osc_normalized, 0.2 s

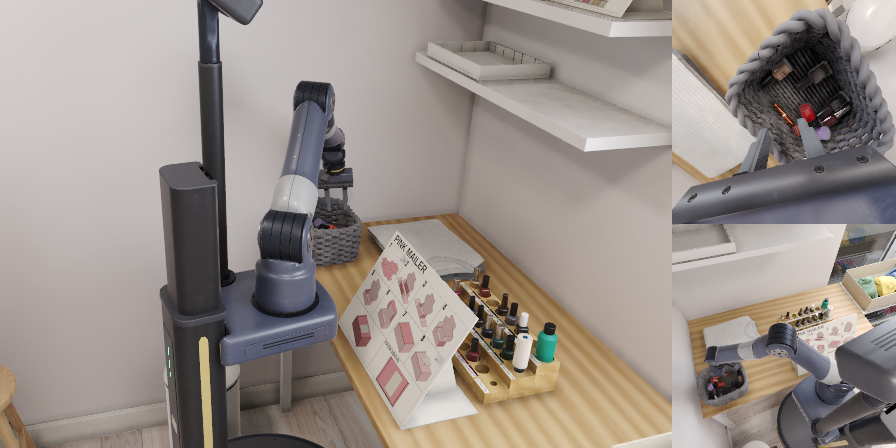R 420 439 161, 13 0 -99, -88 46 -12, 41. Base. Camera -482 -1271 1034, 42 80 -44, 89 -45 4

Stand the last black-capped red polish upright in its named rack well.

[-0.049, 0.136, -0.071, 0.070, 0.026, 0.139, 0.26, 0.000, 0.000, 0.000]
